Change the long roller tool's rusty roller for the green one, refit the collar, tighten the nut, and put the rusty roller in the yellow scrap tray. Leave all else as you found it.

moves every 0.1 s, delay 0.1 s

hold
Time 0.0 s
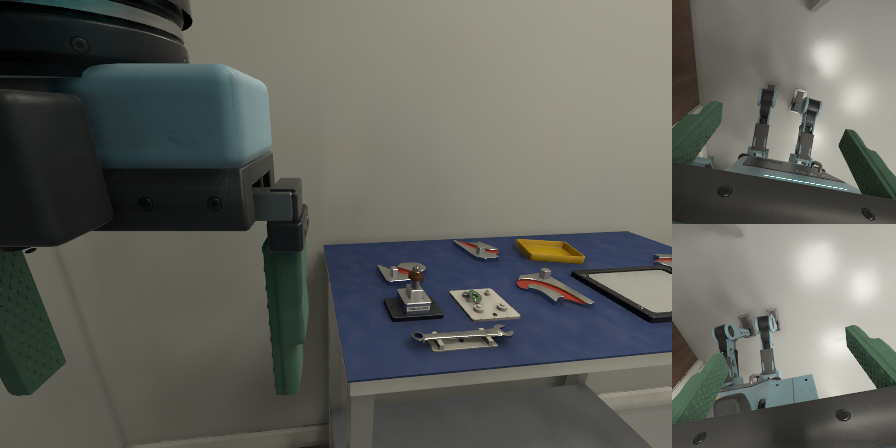C520 R567518276500600500600500500110e616484220 L479527281500600500600500501110e411508281 E500520

E500502
E500506
E500508
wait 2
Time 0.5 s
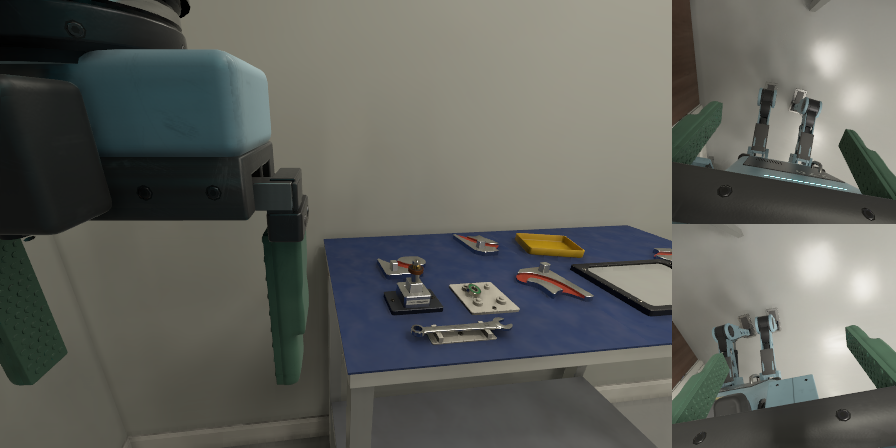C521 R567518276500600500600500500110e616484220 L479526281500600500600500501110e411508281 E500522

hold
hold
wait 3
R498503504500498500500 L494502503500504500500
R496507509500495500500 L488504505500508500500e489504498
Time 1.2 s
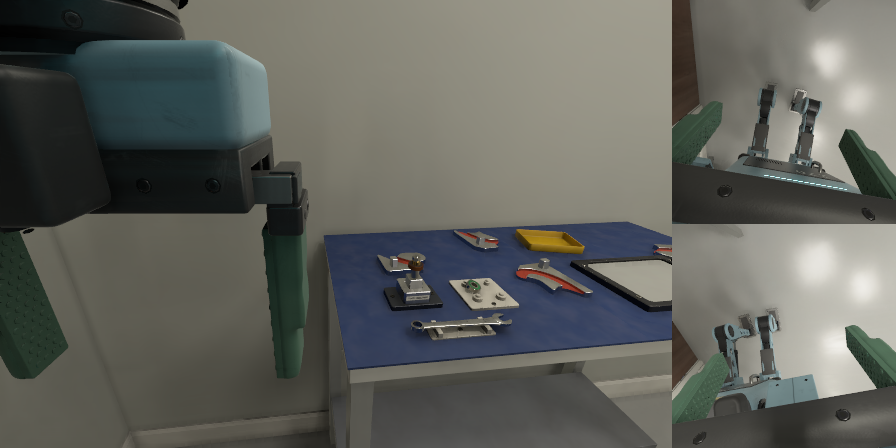C522 R567518277500600500600500502110e616483221 L478526281500600501600500498110e410509281 E500522

R494509512500493500500e501503516 L484506508500510500500e484504495
R493511513500492500500e503506521 L482507509500512500500e482505495
R493512516500491500500e501505521 L480509509500513500500e480508495
R492513517500490500500 L478509509500514500500e478508493
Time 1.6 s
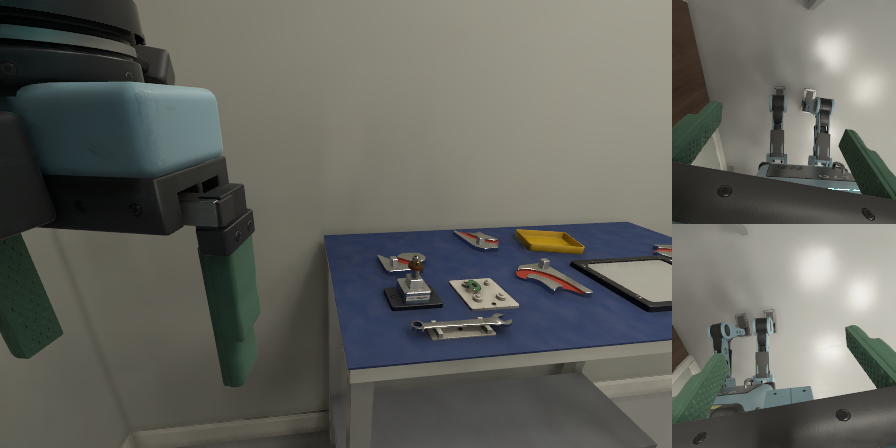C522 R564524284500600500599500515110e616485229 L469530285500600501598500478110e402511279 E500522

R491514518500490500500 L476508510500515500500e479507492
R491514518500490500500e497505521 L476507511500516500500e480507491
R492515519500490500500e500509525 L477507512500516501500e481507491
R492515520500489500500e499508523 L477507512500516501500e481506490
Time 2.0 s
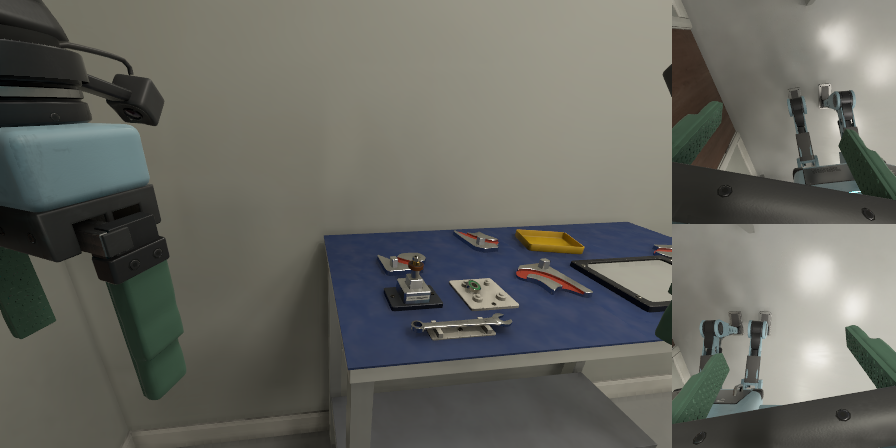C522 R560529291500600500596500529110e615487238 L460533289500600500591500458110e393514276 E500522

R492514519501490501500 L477508511500515500500e482506490
R491513517501490500500 L477507509500514500500e481507489
R492512515500491500500e496506518 L478507509500514500500e484506490
R493511514500492500500e499510520 L480506509500513500500e487506491
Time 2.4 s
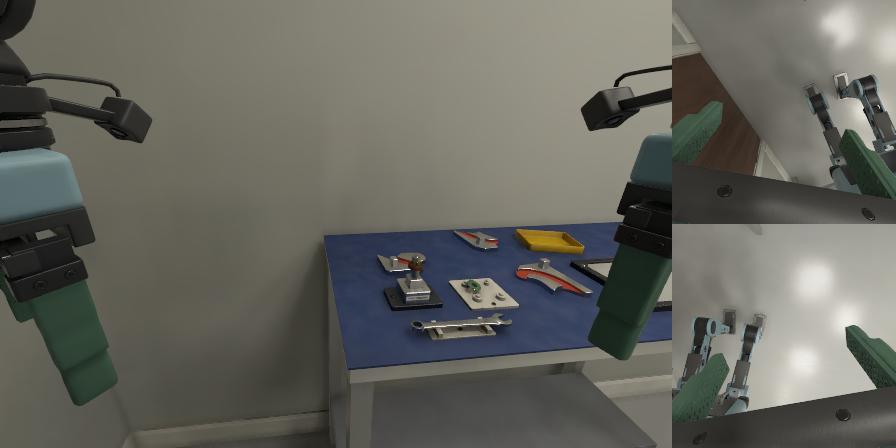C522 R556535298500600500590500543110e612489246 L450536294500600500579500439110e385517271 E500522

R495510513500493500500e499509516 L484506508500511500500e489505493
R496509510500494500500 L487505506500508501500e492503494
R497505505 L492502503500505500500
hold
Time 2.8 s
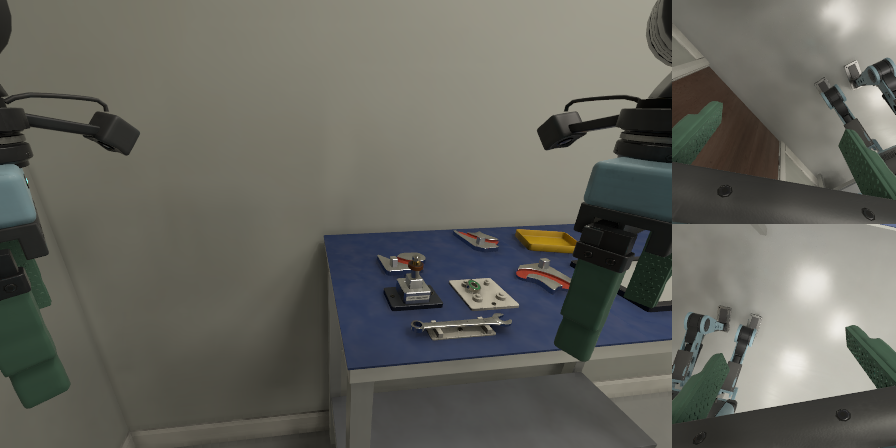C522 R554538303500600500587500550110e611492251 L444538296500600500571500429110e382519268 E500522

hold
hold
E500508
E500532
E500564
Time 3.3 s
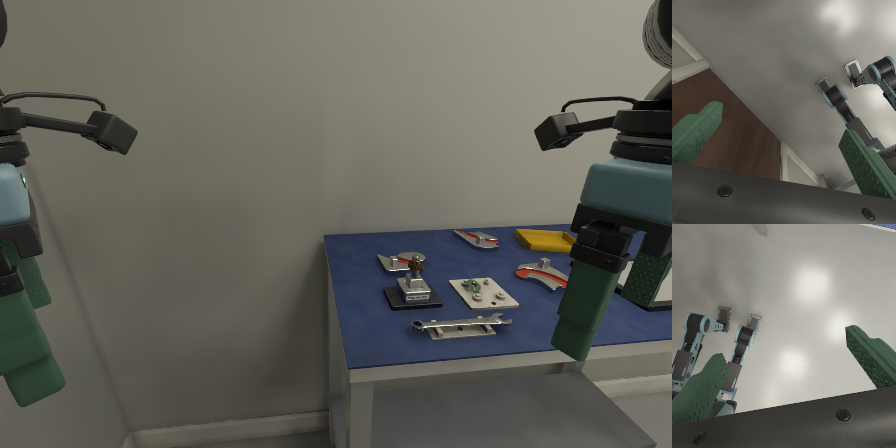C522 R554538303500600500587500550110e611492251 L444538296500600500571500429110e382519268 E500523

E500592
E500603
E500594
E500566
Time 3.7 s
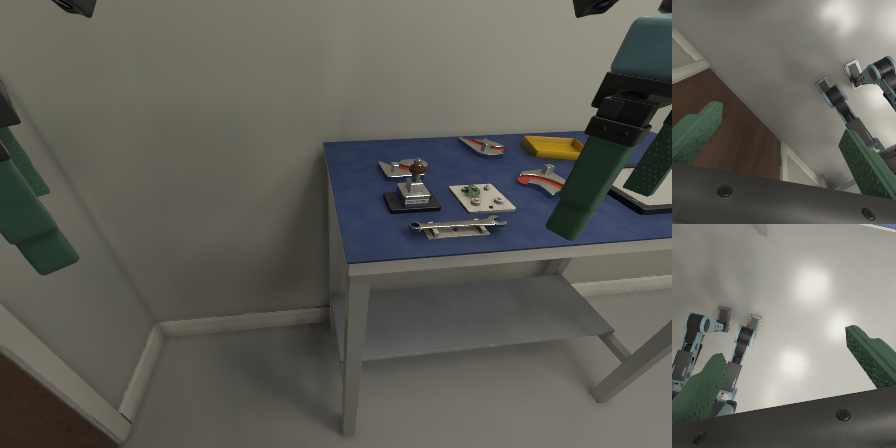C538 R553532302500600500586500551110e611485251 L443532295500600500571500430110e381513267 E500544

hold
hold
hold
hold
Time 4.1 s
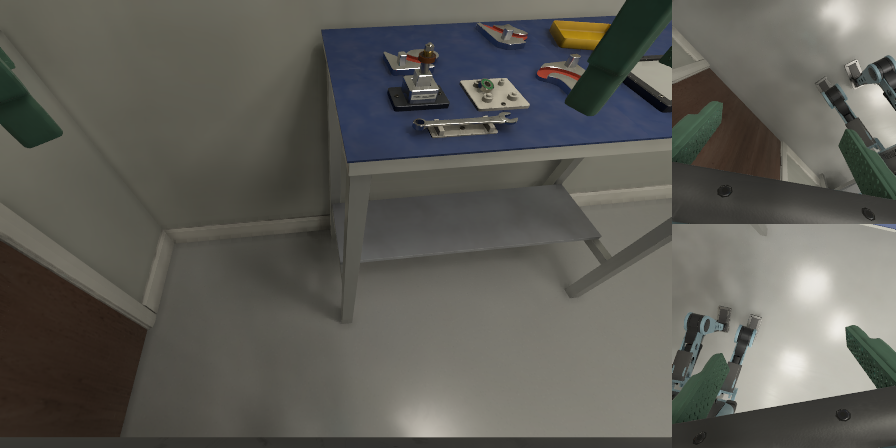C553 R556530303500600500587500550110e613483252 L446529297500600500571500429110e383510270 E500554

hold
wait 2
B502498500
B507495501
B513490503
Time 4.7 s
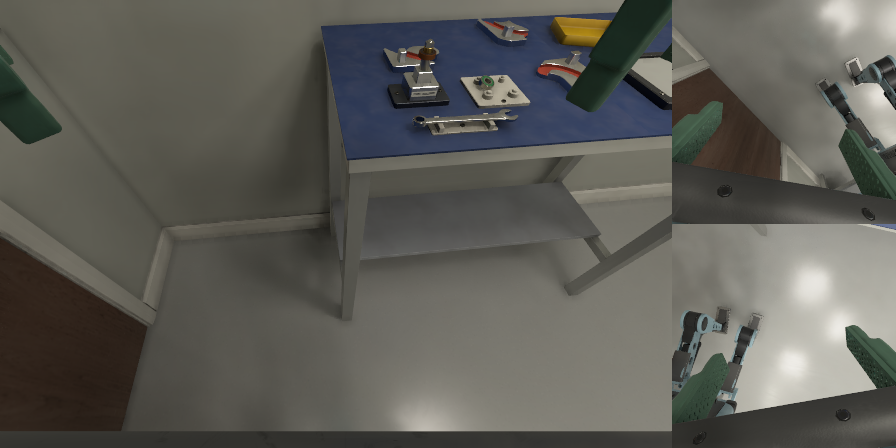C554 R557529305500600500587500550110e614483253 L447529299501600500571500429110e384510271 E500554

L501501502 B519485504
B524480505
B530477506
B534473507
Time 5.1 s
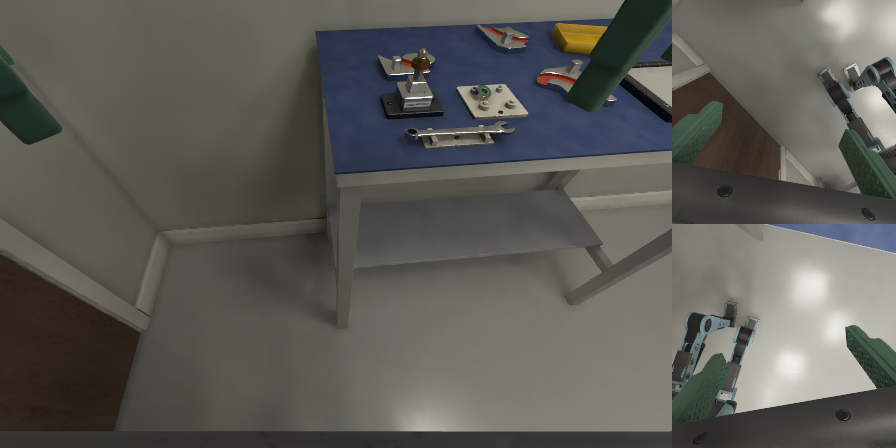C553 R558529310500600500587500550110e614483258 L448529304501600500571500429110e384510275 E500554

B538470507
B542468508
B544466509
B546464509
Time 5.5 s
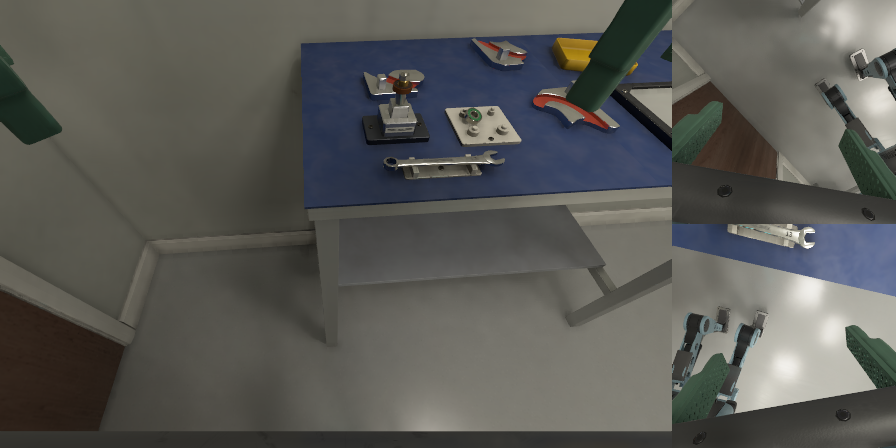C554 R559528315500600500586500551110e614481261 L448528307501600500571500430110e385509277 E500554

B547463509
B547463509
B546464509
B545465509
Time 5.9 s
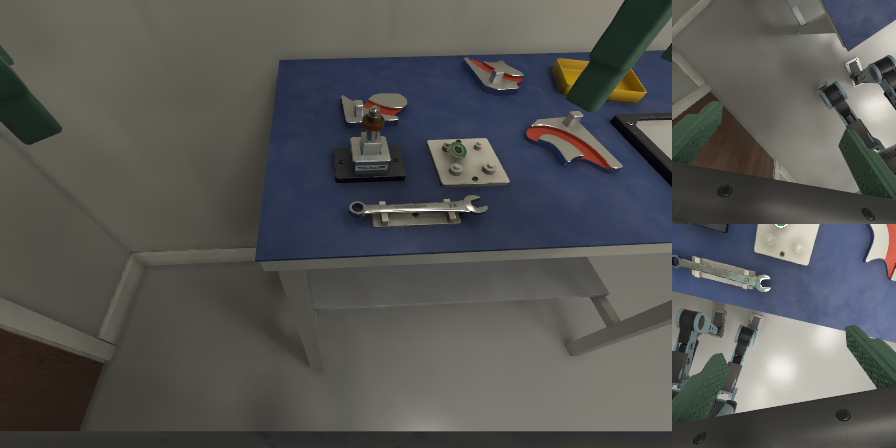C554 R553532310500600500586500550110e611485259 L443531304500600500571500430110e381512276 E500554

B542467509
B539470508
B536472507
B531475506
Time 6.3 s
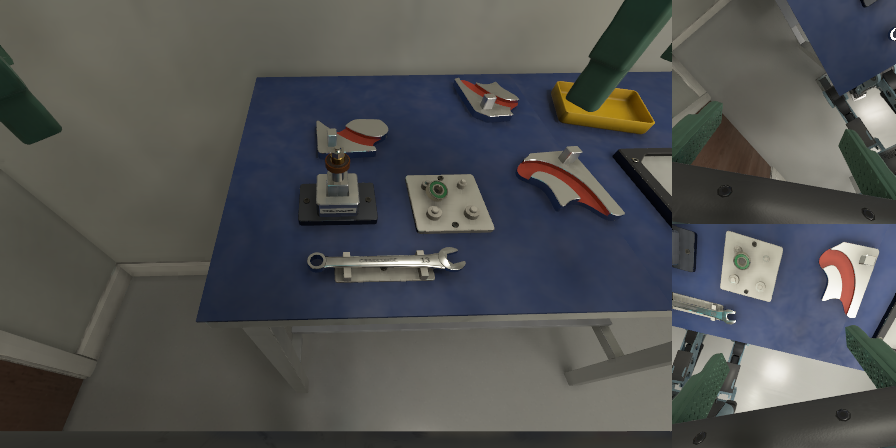C554 R559527308500600500586500551110e617480258 L449526301500600500571500430110e387507272 E500554

B526479505
B521484504
B515488503
B509493502
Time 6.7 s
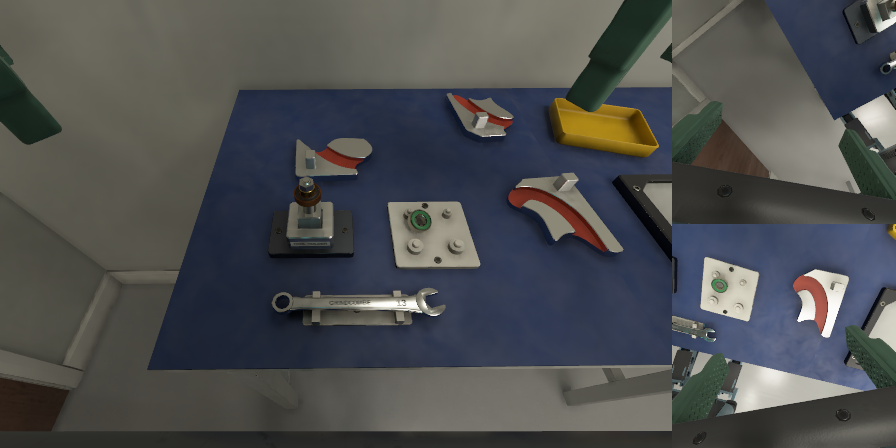C554 R554529308500600500587500550110e611482256 L444529302500600500571500429110e381509273 E500554

hold
hold
hold
hold
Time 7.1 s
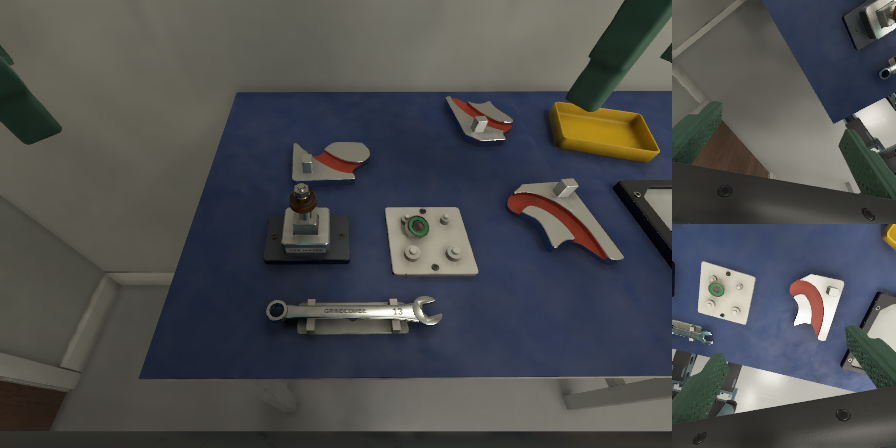C554 R554529305500600500586500551110e612483254 L444529298500600500571500430110e382510270 E500554

R501501501 L501501501
Re501497500 Le499498499
Re501495500 Le498496499
Re501494501 Le498496498
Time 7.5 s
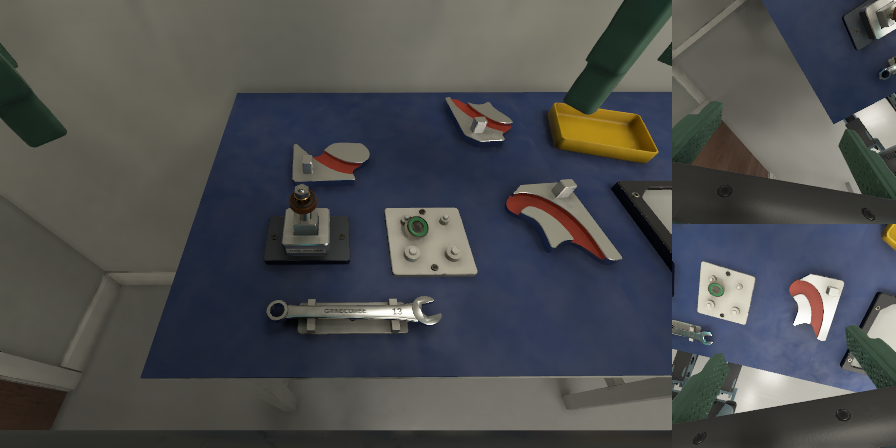C554 R554530305500600500586500551110e612482254 L444530298500600500571500430110e381510270 E500554

R500502500e501493501 Le498496498
Re501491501 Le497494498
Re501490501 L500501500e497493498
Re501490501 Le497492497
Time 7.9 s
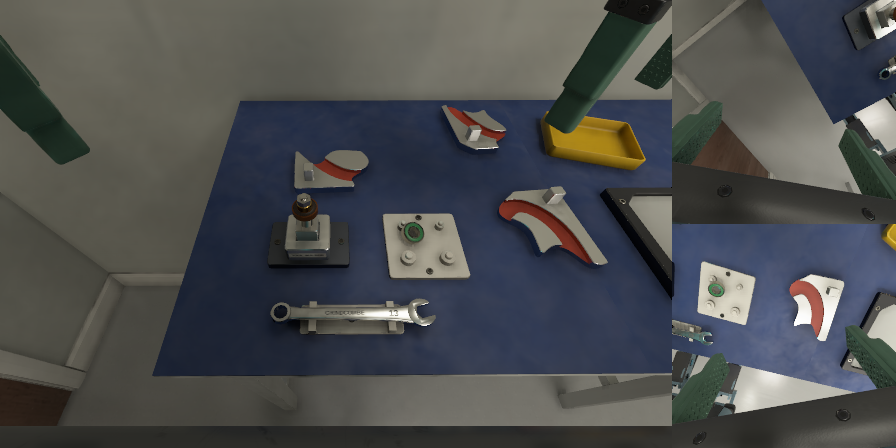C554 R555534306500600500587500549110e612482254 L444533300500600500570500429110e380511272 E500554

Re501489501 Le497491497
Re501487501 Le497491497
Re501486502 Le497490497
R500501500e501486502 Le497489497
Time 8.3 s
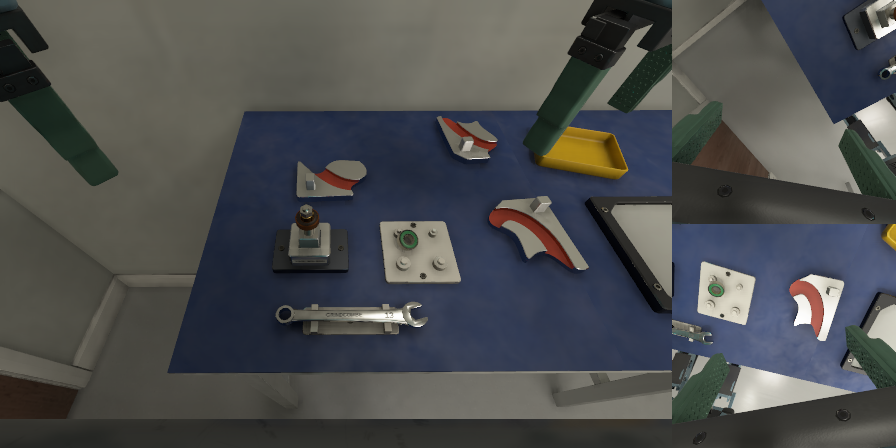C554 R553545312500600500587500550110e612488262 L443545306500600500571500429110e378518276 E500554

Re501486502 L500501500e497489497
Re501486502 Le497489497
Re500485502 Le497489497
Re500485503 Le497488497
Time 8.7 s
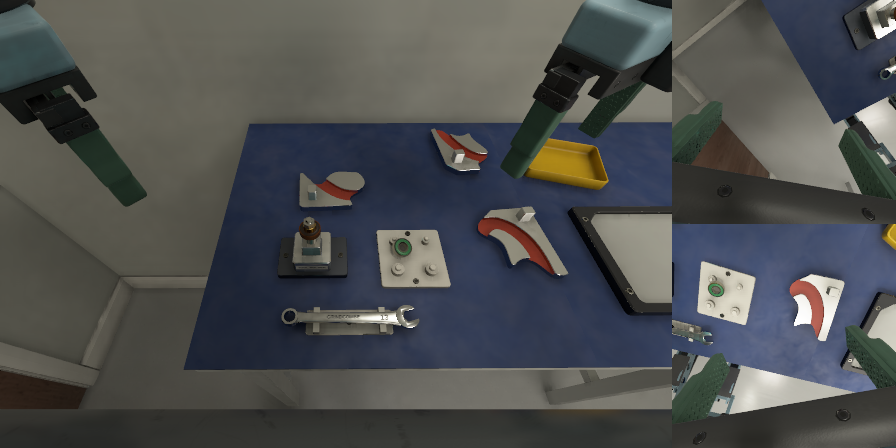C553 R554552311500600500587500550110e613488262 L444551305500600500571500429110e378519274 E500554

Re499484503 Le497487496
R500501500e498483503 Le498486496
Re498483503 L500501500e498486496
Re497483503 Le499485495
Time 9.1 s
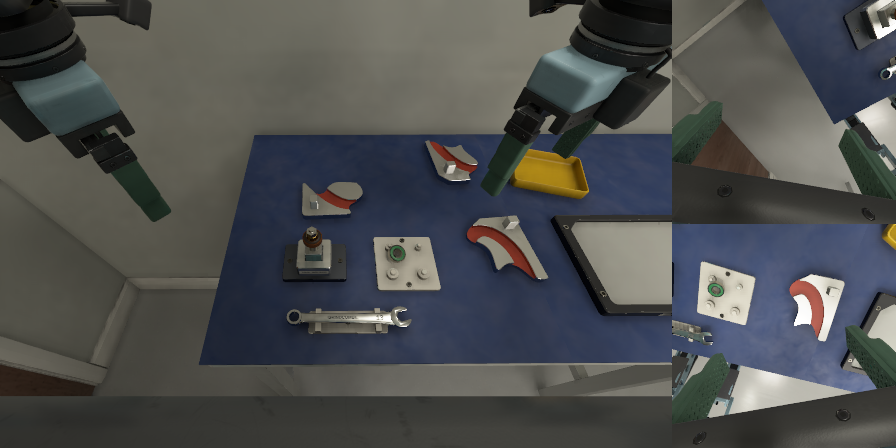C554 R556559315500600500587500549110e614488266 L446559310500600500570500429110e378521277 E500554

Re497483503 Le499486495
Re496483503 Le499485495
Re496483503 Le500484494
Re495483503 Le501483494
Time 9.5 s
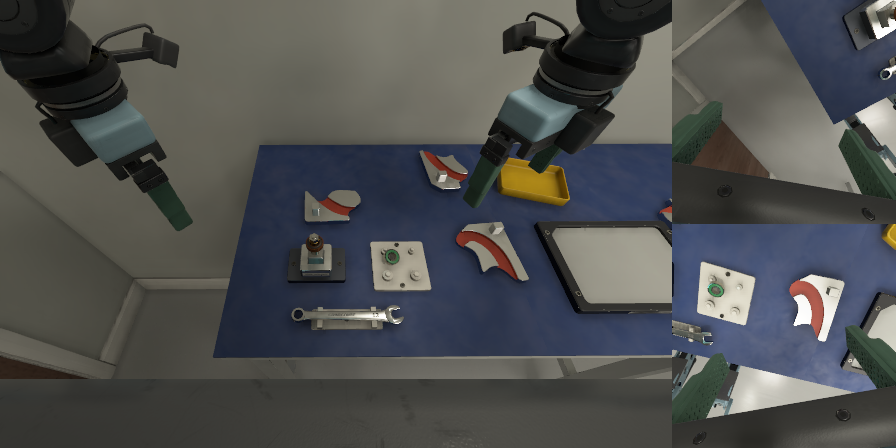C553 R555572321500600500586500550110e611494274 L445572314500600500571500430110e377528279 E500554

Re494482502 L500499500e501482493
R500500500e493483502 Le502483493
Re494487501 Le502485494
R500499500e495490500 Le502488495
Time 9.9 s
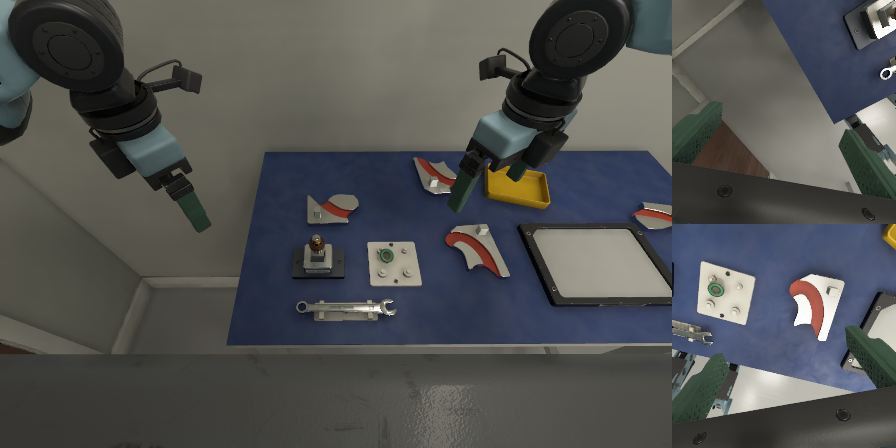C555 R553584324500600500585500552110e607498279 L443583315500600500573499431110e377531275 E500554

Re496493500 L500500500e502491496
R500497500e496492498 Le502490495
Re497494499 L500498499
R500498500
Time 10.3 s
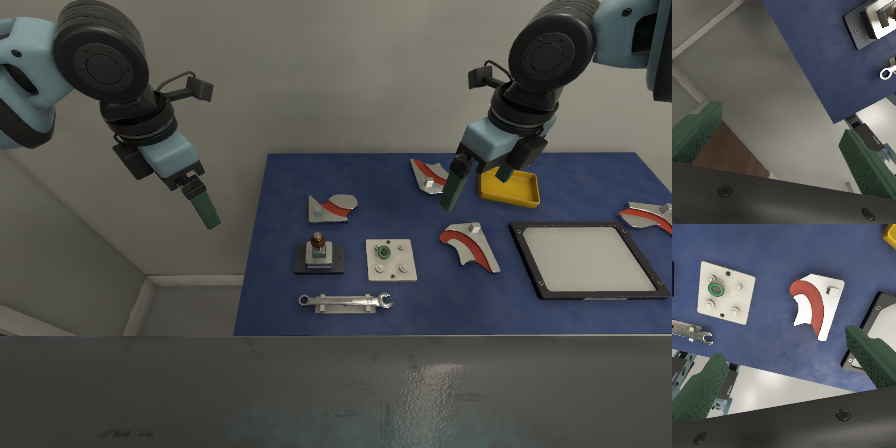C554 R553588331500600500587500550110e605499284 L443587325500600500570500429110e377532285 E500554

L500499500
hold
hold
hold
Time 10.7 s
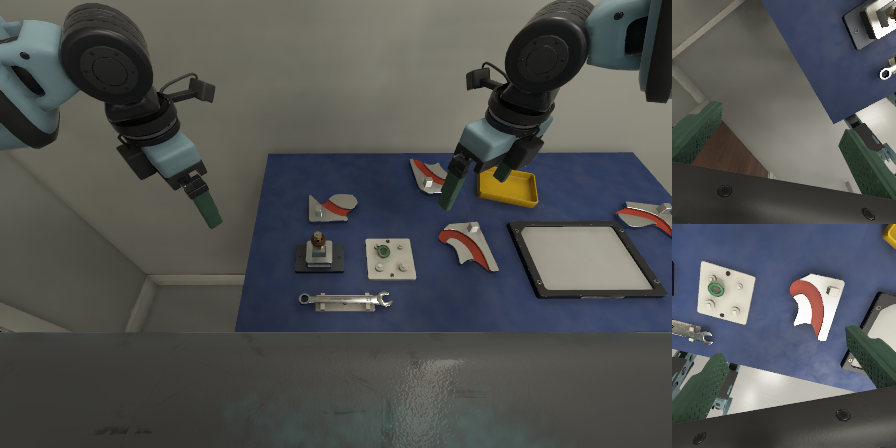C554 R555590333500600500586500550110e607502287 L445590326500600500571499430110e379534286 E500554

R500499500
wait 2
R501499500
R505497501501501499500
R510495501 L500500500
R515493502501502498500e505494492
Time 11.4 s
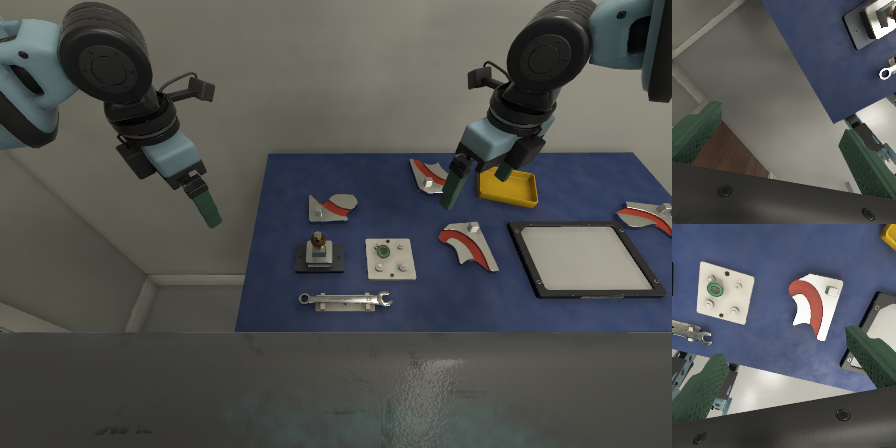C554 R556589333501600501587499550110e608501286 L445590326500600500571500430110e379534286 E500554

R520492502502503498500e505492489
R524490502502504497500
R529491501502505497500
R533487501503505496500
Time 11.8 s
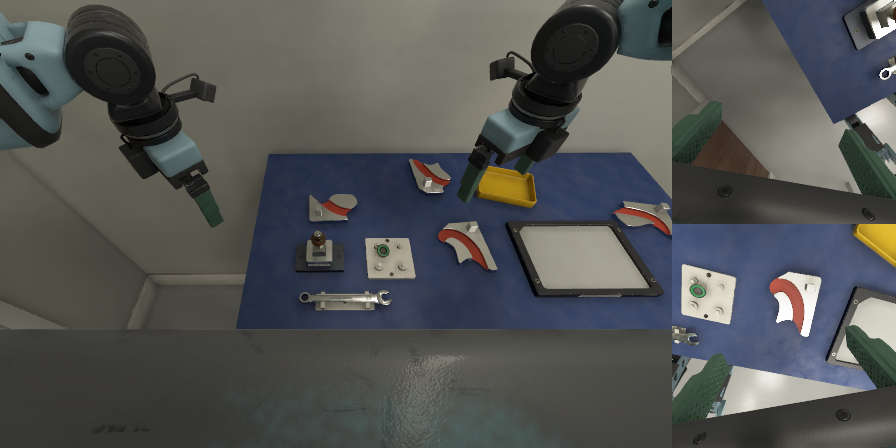C554 R567586335505600503589494544110e612499281 L445591327500600500571499430110e379535286 E500554

R537485499503506496500e513492479
R539485497503507496500e514491476
R541485495503507497500e516494474
R543484492503507497500e516494472
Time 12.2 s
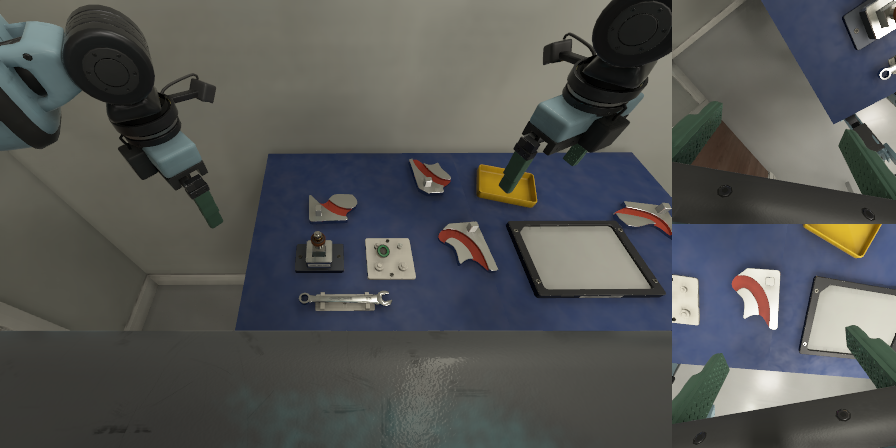C554 R582580334510599507592488536110e619496270 L445590326500600500571500430110e379534286 E500554

R544488488501508497500
R544487487502508498500
R543491484501508498500e520505468
R541493481501508499500e517505468
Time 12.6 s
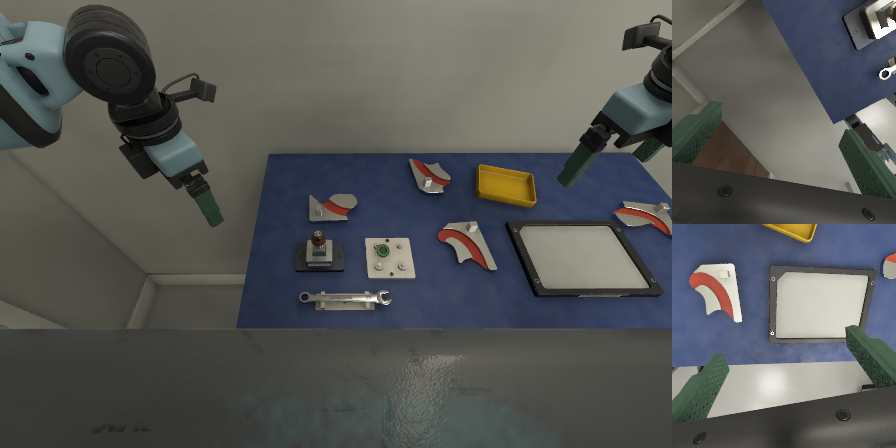C554 R601575330513599509596485525110e628498258 L445591327500600500571499430110e379535286 E500554

R538495479501508500500e518509467
R534499477500508501500e518513468
R530504477499507502500
R525508478499505503500 L500500500
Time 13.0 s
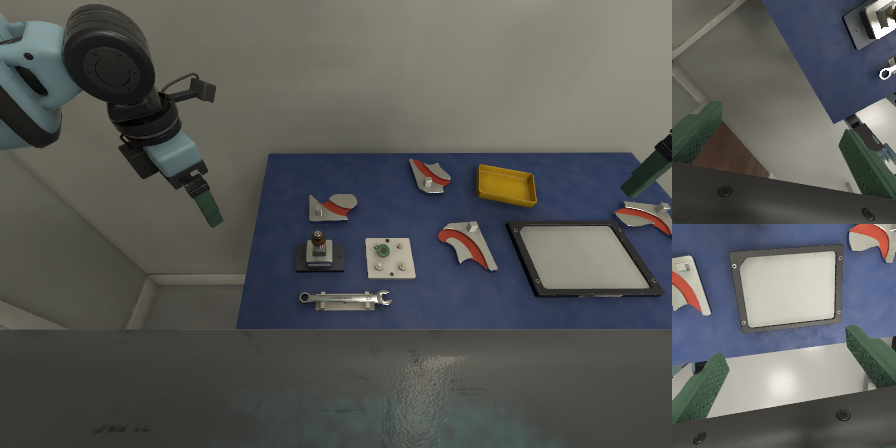C554 R617574320513599508598486513110e636503244 L445590327501600500571500430110e379535286 E500554

R520510479499504504500
R514514480499503504500e515528478
R508517482498502504500e514532483
R502519486498500505500e512532487
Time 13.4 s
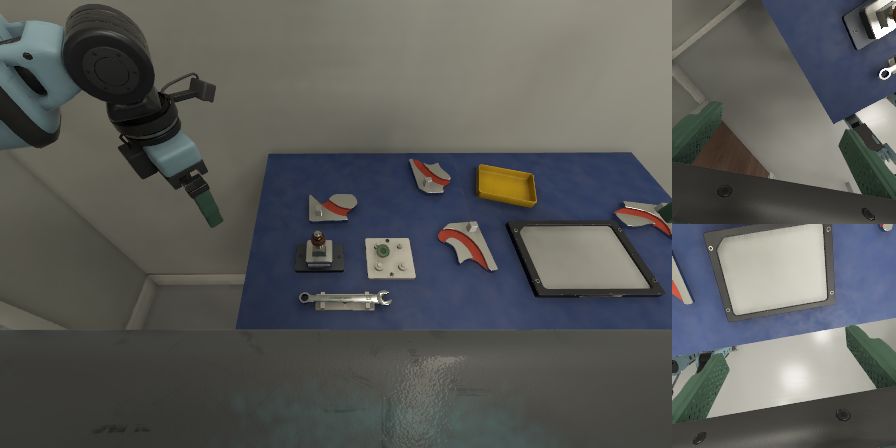C554 R625580310506600506599493508110e643516234 L445590327501600500571500430110e379534286 E500554

R497520489498498506500e510533491
R492519492498497506500e508532496
R487520495498495505500e507535500
R484518499498494505500e505534505
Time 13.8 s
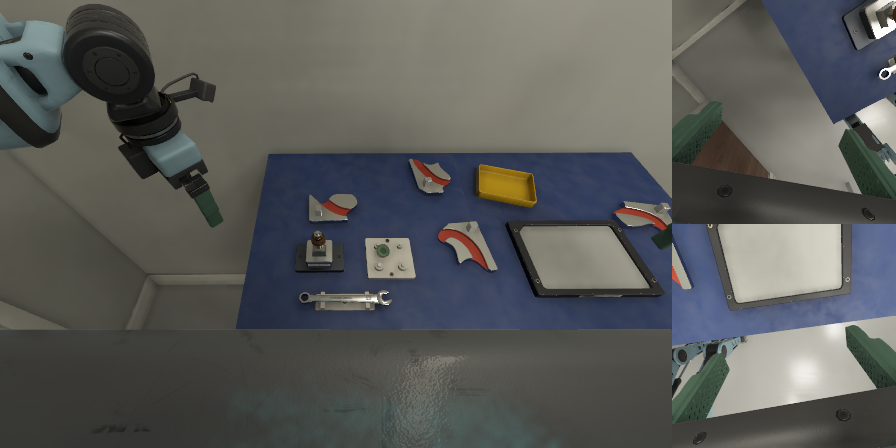C554 R622589307498600503599502513110e646530232 L445590327500600500571500430110e379534286 E500554

R480516502498493504500e503532510
R478514504499492503500e501527513
R476511505499491503500e499526514
R475511506499490503500e499524516
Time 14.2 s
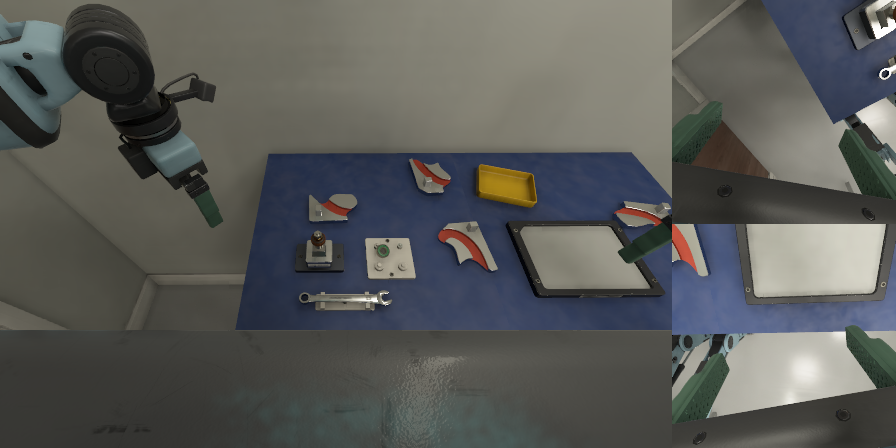C554 R614594308492600501597507523110e647543237 L445590327500600500571500430110e379534286 E500554

R475507508500490501500e497519520
R476504509500490500500e496516521
R476504508500489500500e495514522
R477502509501489499500e495511521
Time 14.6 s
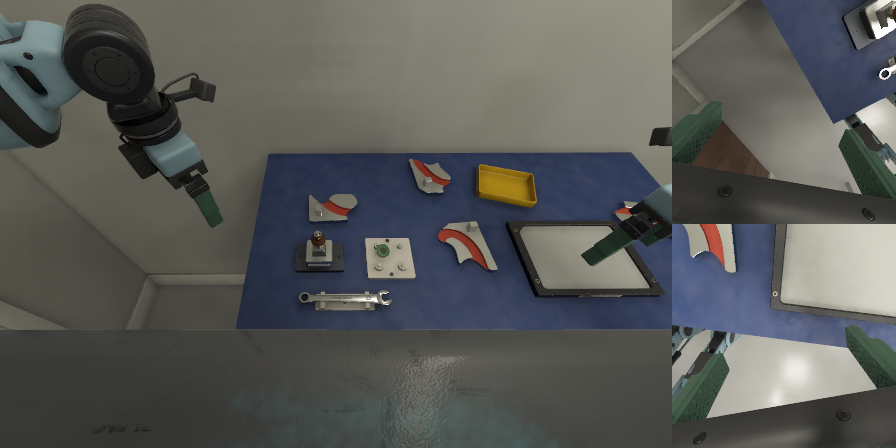C554 R603598311491600498592509537110e645550246 L445590327500600500571500430110e379534286 E500554

R479500508501490498500e494508521
R481498508501491498500e494505520
R483498507500492498500e494503519
R484498506500492498500e494503518
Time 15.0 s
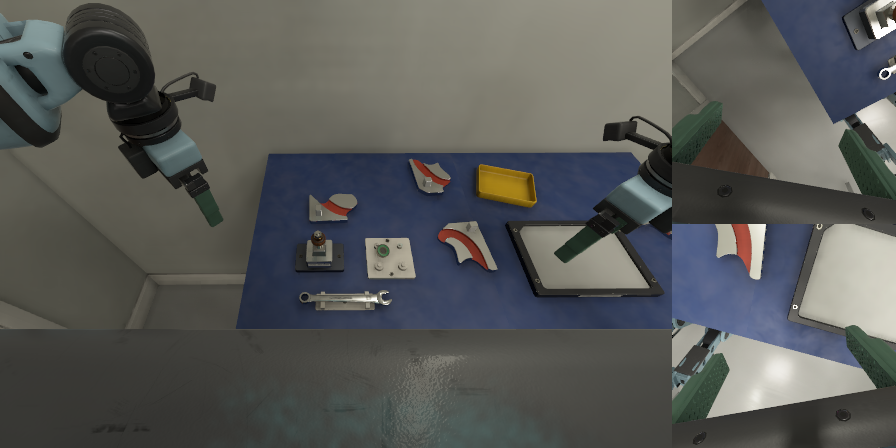C554 R593598315494600498585506552110e643553255 L445591327500600500571500430110e379535286 E500554

R486496506501493498500e495501515
R488498505501494498500e495500513
R490497504501494497500e496499511
R493496503501495498500
